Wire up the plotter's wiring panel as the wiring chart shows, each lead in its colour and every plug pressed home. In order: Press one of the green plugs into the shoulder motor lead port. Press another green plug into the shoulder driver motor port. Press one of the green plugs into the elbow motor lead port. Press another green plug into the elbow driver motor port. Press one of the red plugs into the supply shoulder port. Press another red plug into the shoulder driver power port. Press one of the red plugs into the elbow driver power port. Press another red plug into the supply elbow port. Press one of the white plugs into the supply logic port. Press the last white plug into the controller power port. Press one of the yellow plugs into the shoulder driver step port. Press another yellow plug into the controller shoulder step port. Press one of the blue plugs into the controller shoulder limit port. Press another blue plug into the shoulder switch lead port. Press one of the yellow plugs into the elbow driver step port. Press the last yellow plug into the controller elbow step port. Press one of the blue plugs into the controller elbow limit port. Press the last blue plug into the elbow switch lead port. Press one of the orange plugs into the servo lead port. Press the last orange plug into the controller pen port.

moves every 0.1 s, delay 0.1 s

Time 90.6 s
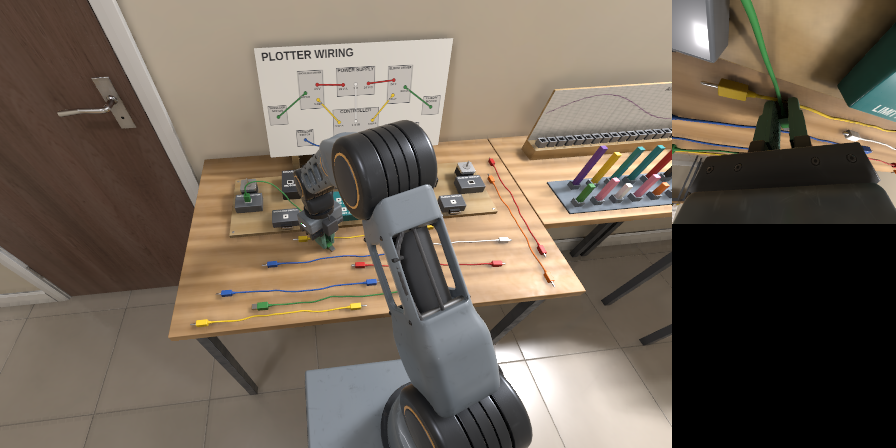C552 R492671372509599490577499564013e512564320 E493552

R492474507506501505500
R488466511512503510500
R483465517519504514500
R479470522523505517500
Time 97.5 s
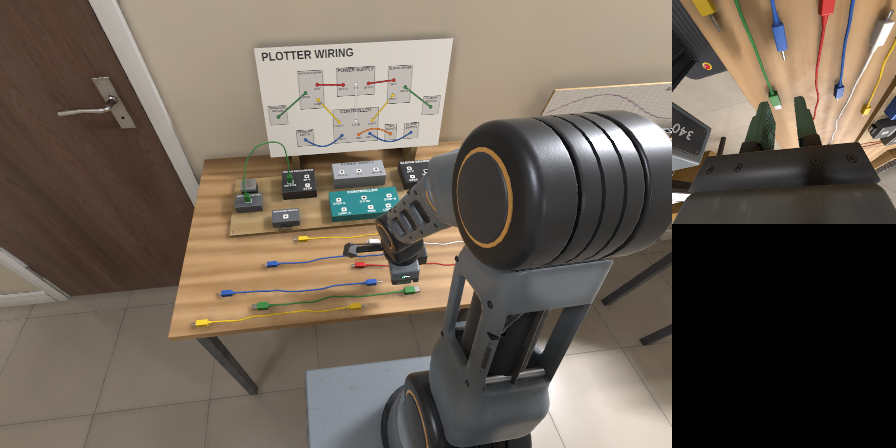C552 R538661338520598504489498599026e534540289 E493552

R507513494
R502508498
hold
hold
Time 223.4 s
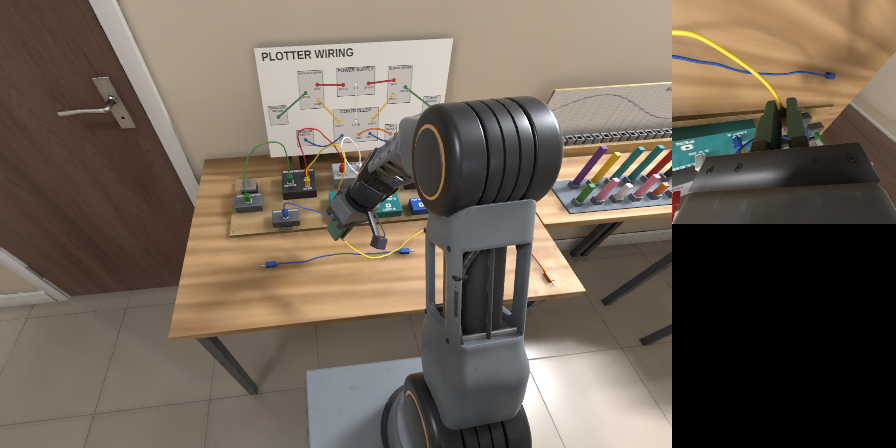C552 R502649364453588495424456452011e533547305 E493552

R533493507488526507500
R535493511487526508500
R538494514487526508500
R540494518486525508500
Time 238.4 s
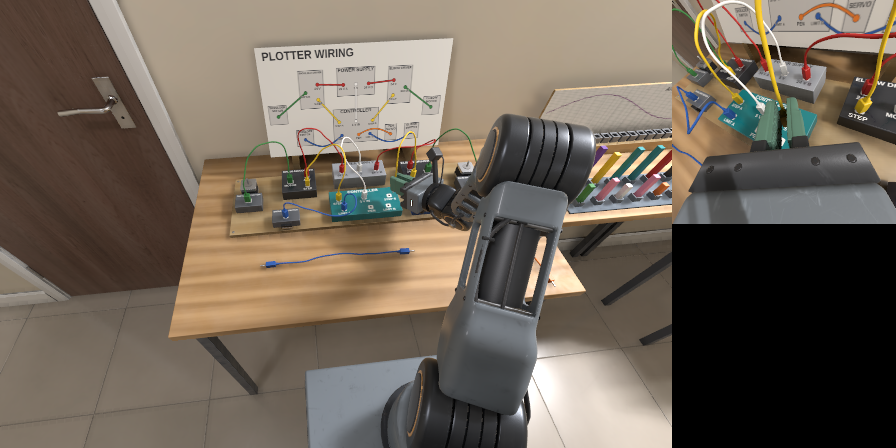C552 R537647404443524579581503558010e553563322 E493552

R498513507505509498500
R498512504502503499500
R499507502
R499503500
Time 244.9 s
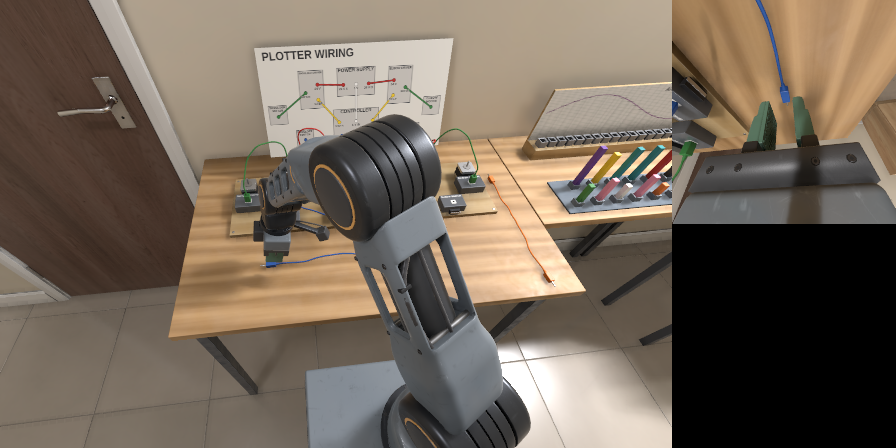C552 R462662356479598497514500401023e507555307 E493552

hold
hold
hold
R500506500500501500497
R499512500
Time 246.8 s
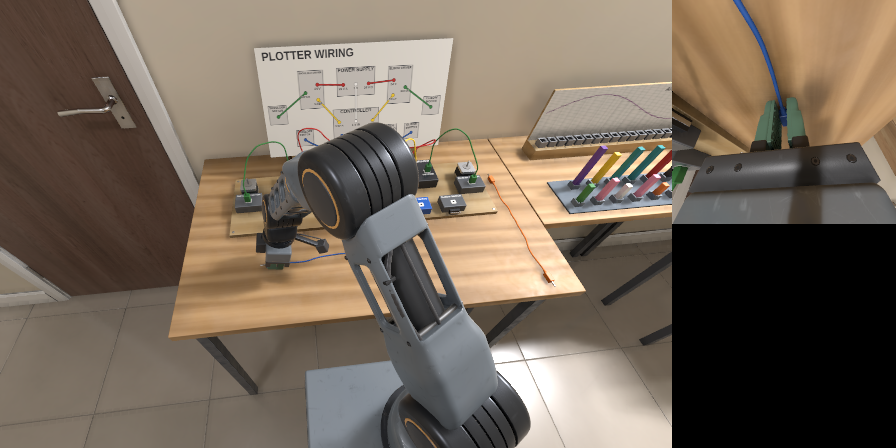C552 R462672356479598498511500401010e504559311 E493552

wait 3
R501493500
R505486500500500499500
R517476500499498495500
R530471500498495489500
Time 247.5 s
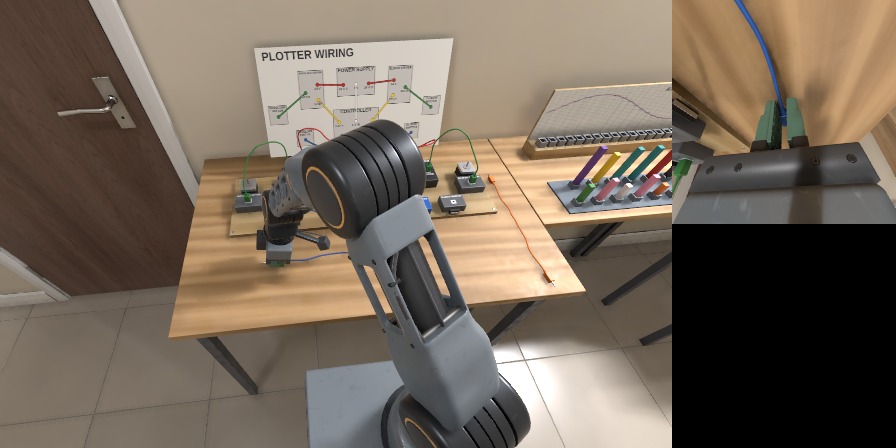C552 R465666356482598497513500401010e507556308 E493552

R545470500498493484500
R557473500498492480500
R564476501499491478500
R566479502500491477500
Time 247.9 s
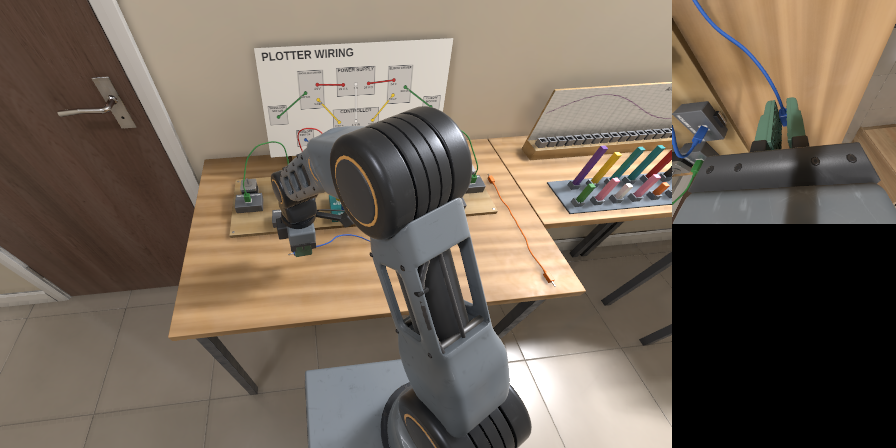C552 R487654356508600495523493403010e515549303 E493552

R563481505502490474500
R555483509504490472500
R544486513507489471500
R532488516509488472500
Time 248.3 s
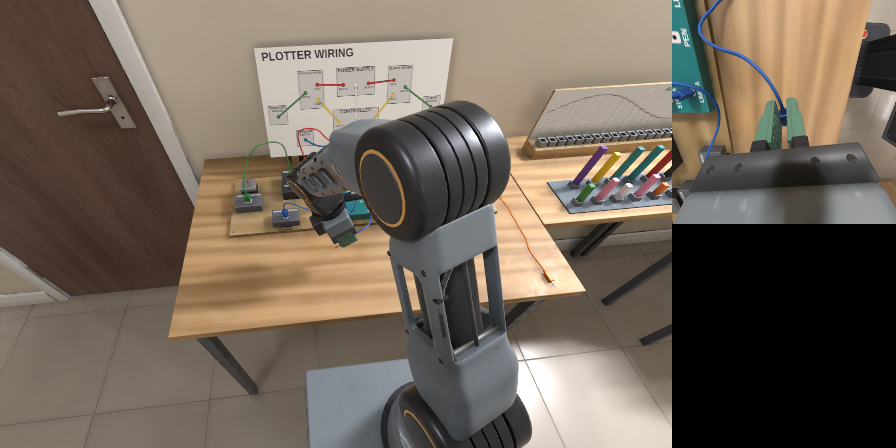C552 R512647360549587506534487407010e518547300 E493552

R520491519511487473500
R512493522513487474500
R510495526515485476500
R512497530516484478500
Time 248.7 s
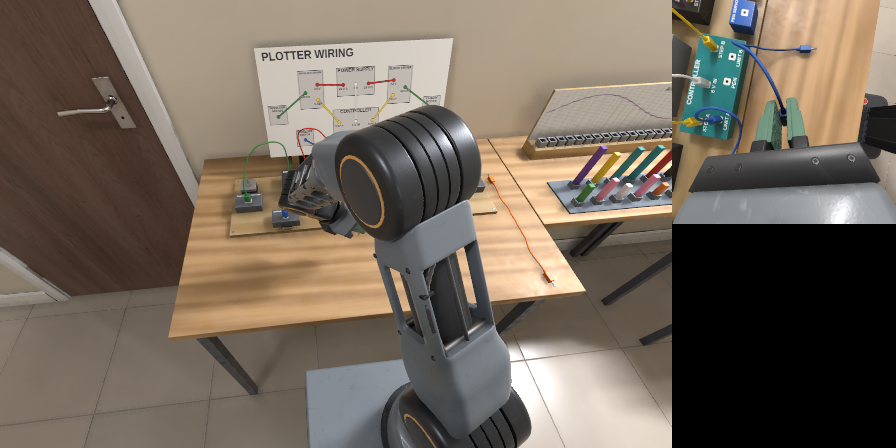C552 R518644370572561533548490413010e513550304 E493552

R517499534517482481500
R521501538518481484500
R526505541518480487500
R528509543517480489500
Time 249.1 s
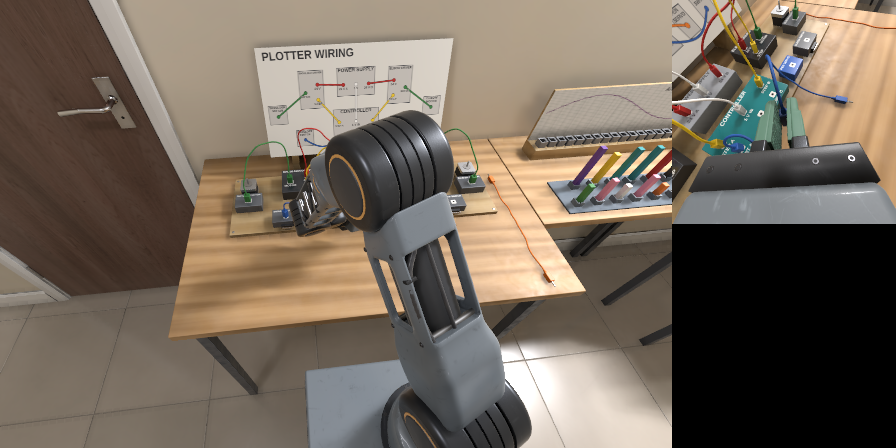C552 R526644384572535560565496424010e512556312 E493552

R524514537513483492500
R518516527508488496500
R511515516
R506513508501498500500
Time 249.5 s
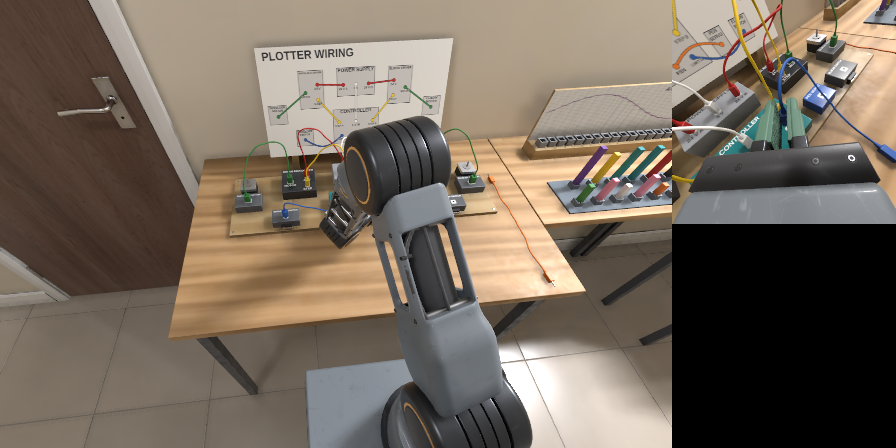C552 R535650396562521575577500436010e516564321 E493552

R502508503501499500500
R501503500
hold
hold
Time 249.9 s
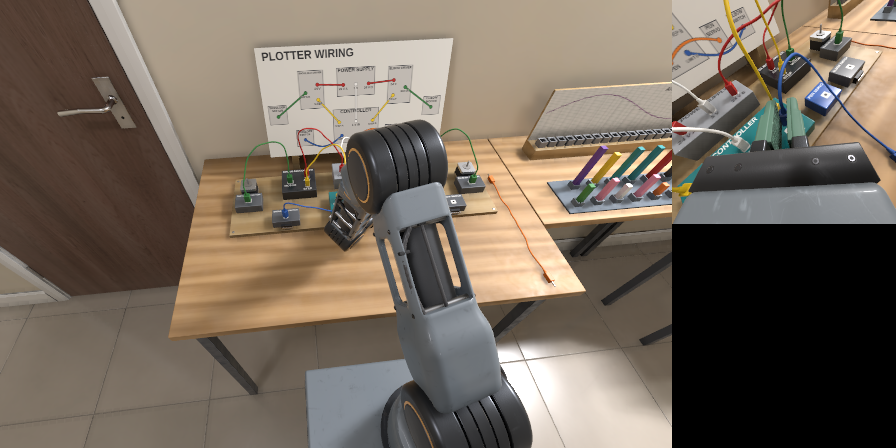C552 R535652396562521576578501437010e516565323 E493552

hold
R500502500
R500504500
R500505500
R500505500
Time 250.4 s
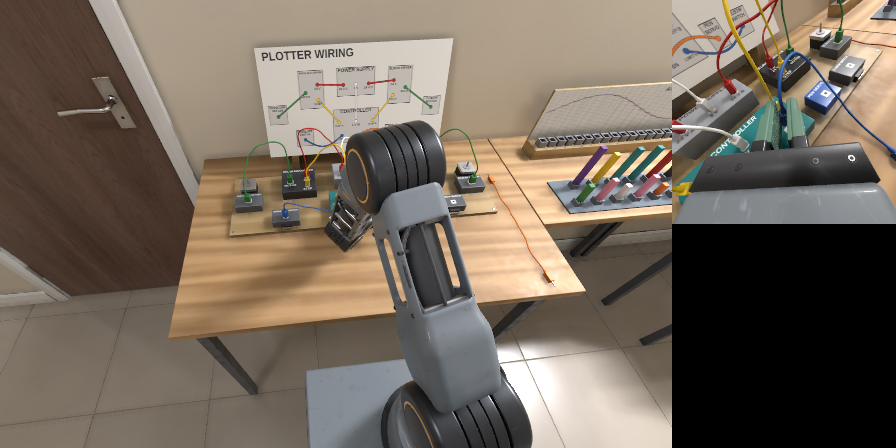C552 R535653396562521576578501437010e516566324 E493552

R500505500
R500505500
R500505500
R500506500
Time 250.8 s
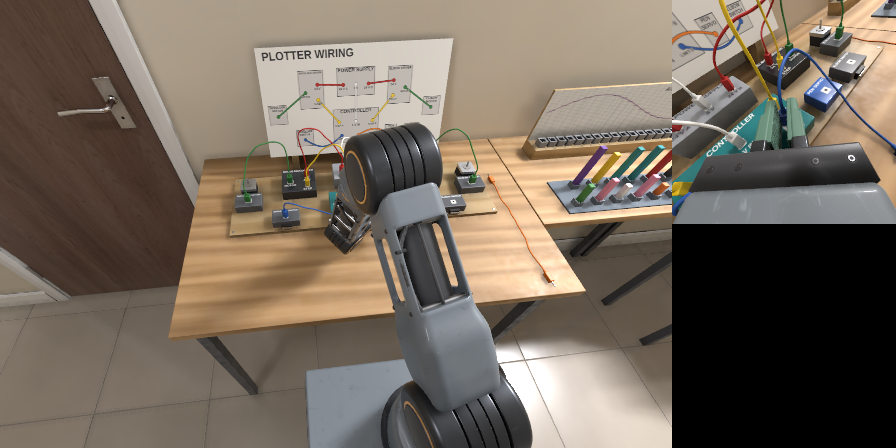C552 R535655396562520576578501437010e515568325 E493552

R500507500
R500508501499500500500
R500508501
R501509501498500501500
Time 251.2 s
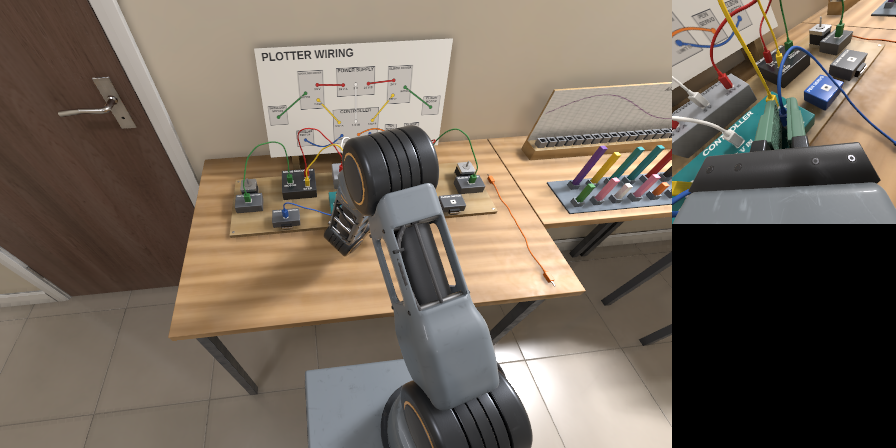C552 R535657397562519576577500437010e515570326 E493552

R501511501
R501510501498500502500
hold
hold
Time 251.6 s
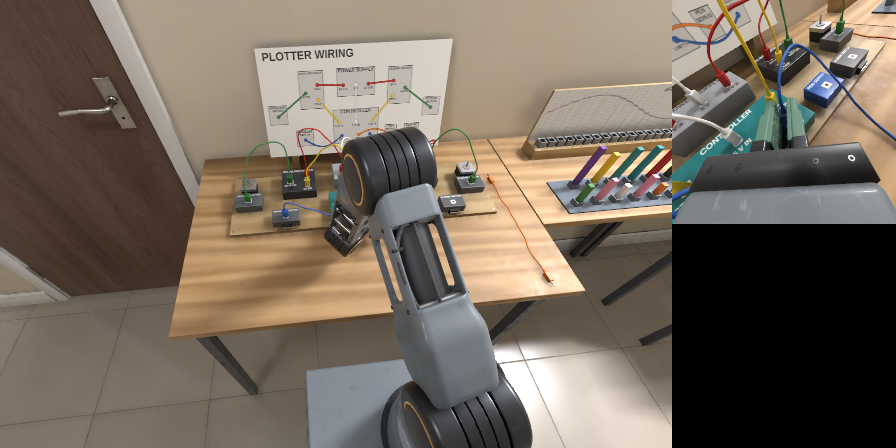C552 R535658397562520576577501437010e515570327 E493552

R500504500498500501500
R500500500499501500513
R501499500500501500500
hold
hold
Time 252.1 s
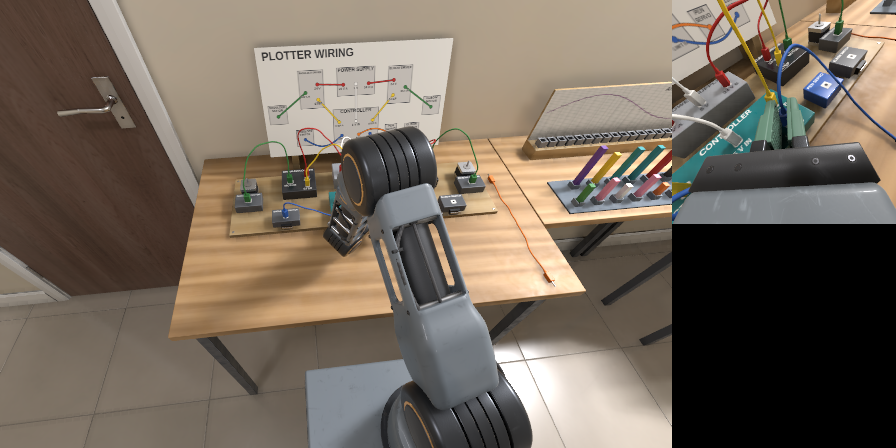C552 R535657396563520575577501436023e515570326 E493552

R499500499
R496498495
R491495490
R484488481
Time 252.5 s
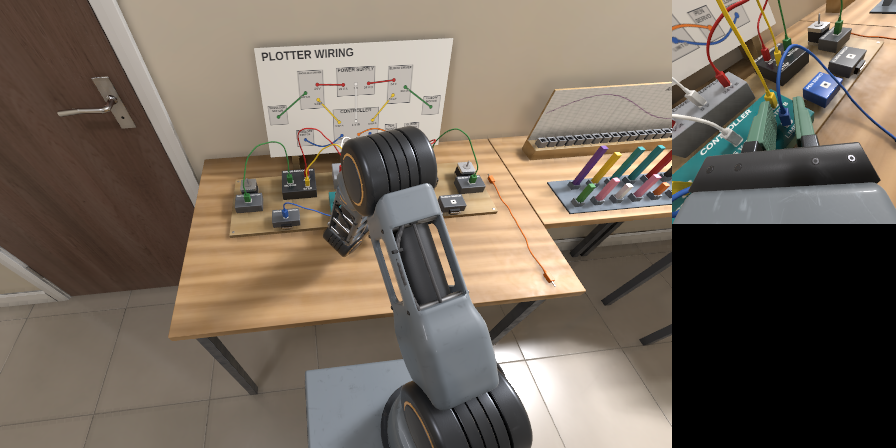C552 R534657395563520575577500436023e514568324 E493552

R480481474499501500500
R486473473495505497500
R497471477489511494500
R508480482480517493500
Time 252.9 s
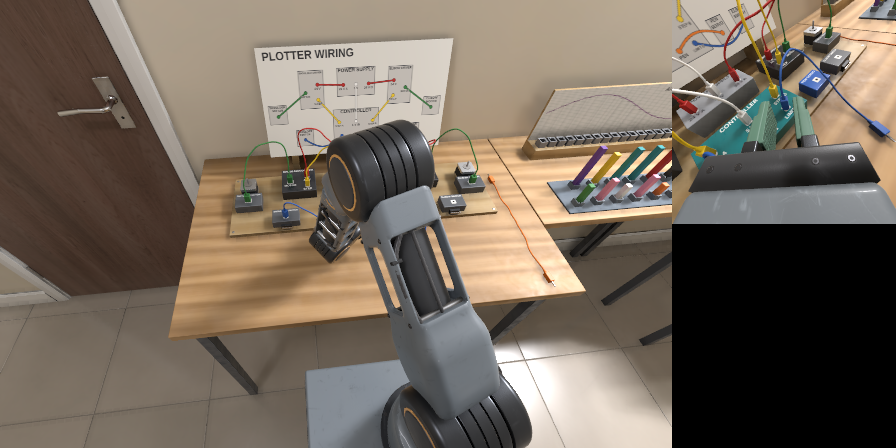C552 R528646384569523569572492431023e511559315 E493552

R514492485473522493500
R518499487468523496500
R519503488465522501500
R520504488465519507500
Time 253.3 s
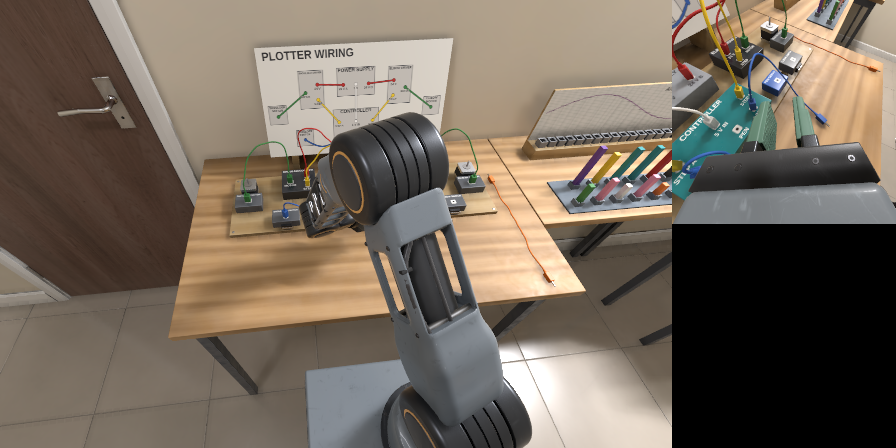C552 R534644378585539536550461423023e514558314 E493552

R520505487465517513500
R522506487467513519500
R522507488470510525500
R521508489475507530500
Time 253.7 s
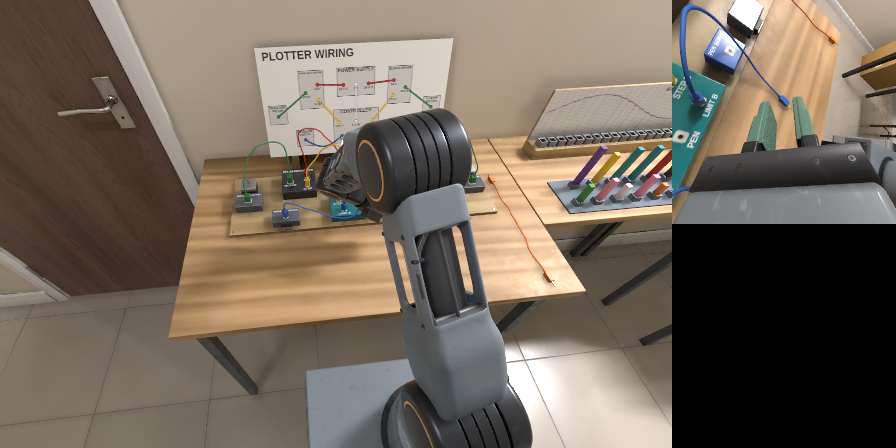C552 R543647373577564492547436439023e523557317 E493552

R519510490479504533500
R518511491486500536500
R516512493493497539500
R514514495500495538500
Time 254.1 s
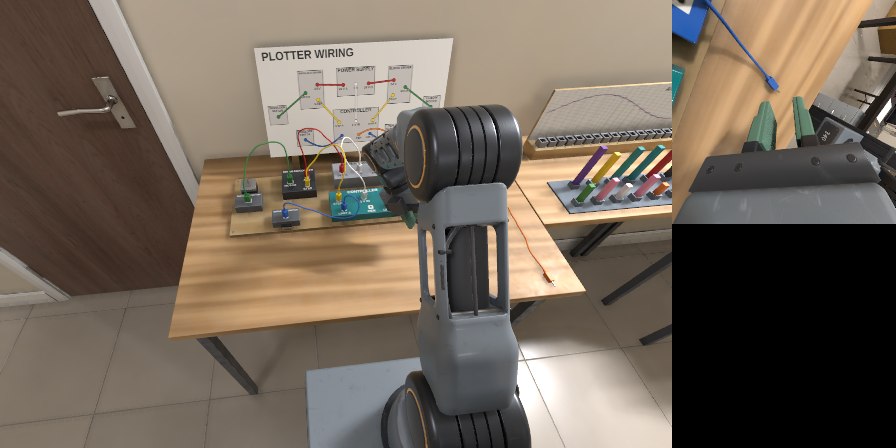C552 R551651369537588469574452453023e536555316 E493552

R511517496506494535500
R509518498509494527500
R508518499509495518500
R505517499505497509500
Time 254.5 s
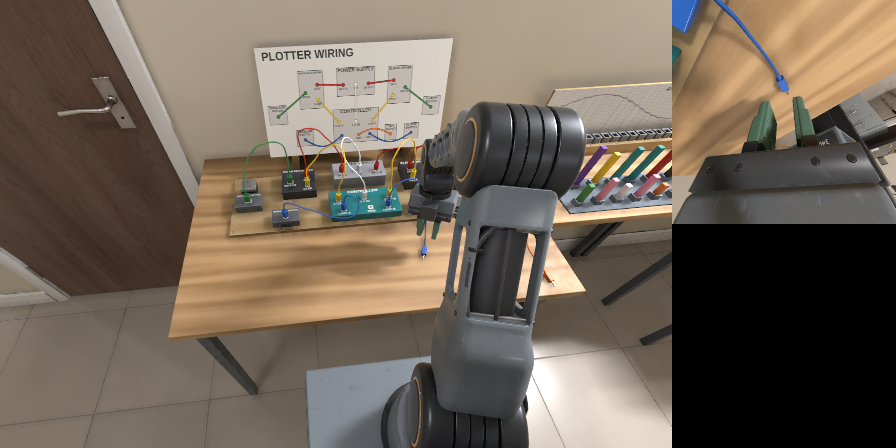C552 R556659368495598480591497459023e546554315 E493552

R502513499
R500507499
hold
hold
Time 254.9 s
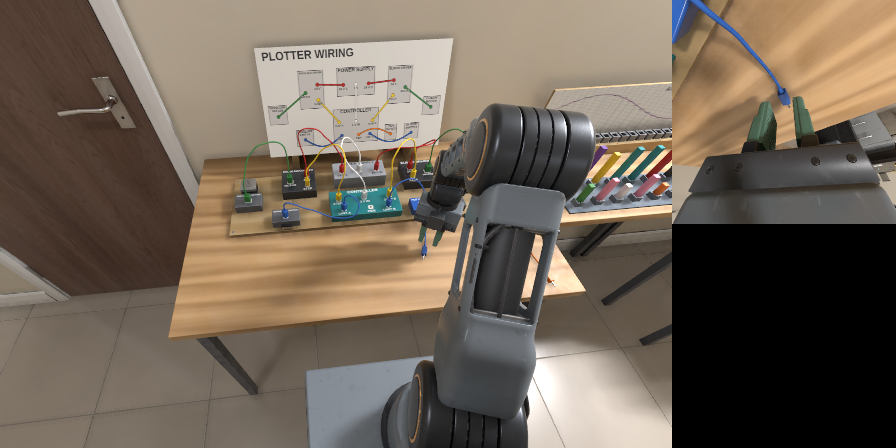C552 R557663367492598482592500460023e547556316 E493552

R500500500
R500501500500500500497
R500506500500501500500
R500512500
R500516500
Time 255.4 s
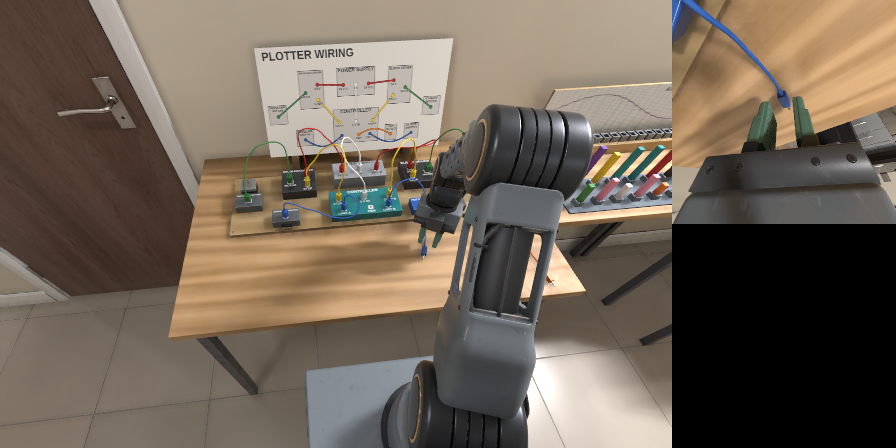C552 R557665367492598482591499459023e548557317 E493552

R500517500
R500514500
R500508501
R500503500
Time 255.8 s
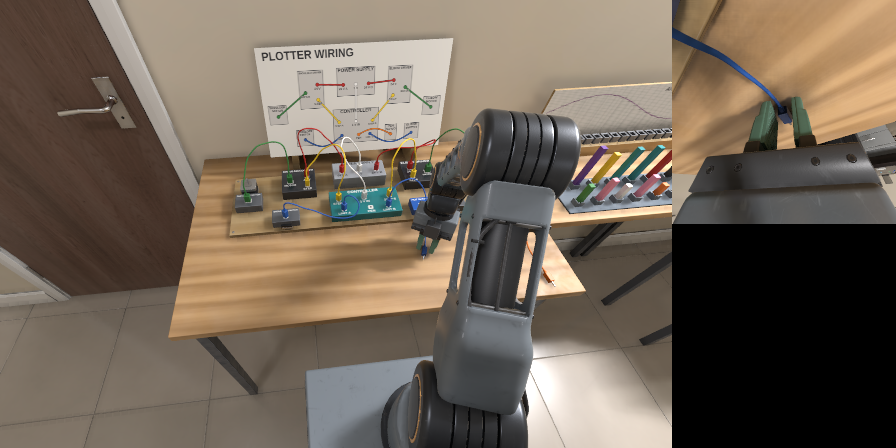C552 R557671367492598482591499459020e548560320 E493552

R500501500
hold
R500500500500501500479
hold
R500500500500500500500
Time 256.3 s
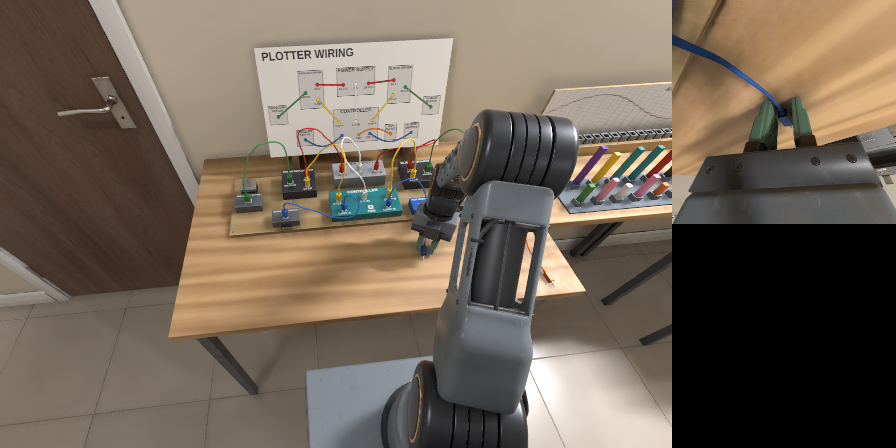C552 R557672367492598482591500459020e548560320 E493552

hold
hold
hold
hold
